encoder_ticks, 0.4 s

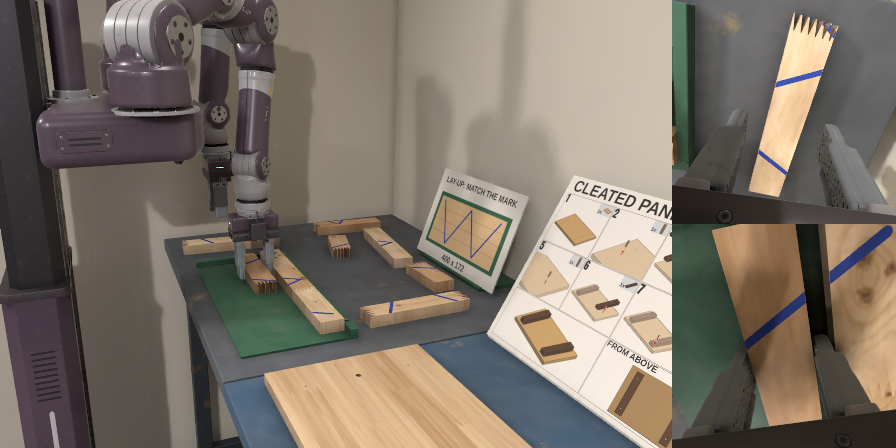R joints -45 61 33 98 -1 -12 136, 253 8 21, 0 0 -100, 100 0 0, 47. L joints 13 3 90 93 -2 -6 -12, 226 228 101, 0 0 -100, 0 100 0, 58. Torso joints 881. Base. Camera -40 -1182 477, 36 89 -28, 93 -37 0
1531,2743,2419,3162,2041,1917,3597,47,2201,2087,3076,3103,2028,1974,1912,58,881,0,0,2048

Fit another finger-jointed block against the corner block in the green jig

1530,2697,2419,3199,2041,1925,3599,47,2201,2087,3076,3103,2028,1974,1912,58,881,0,0,2048
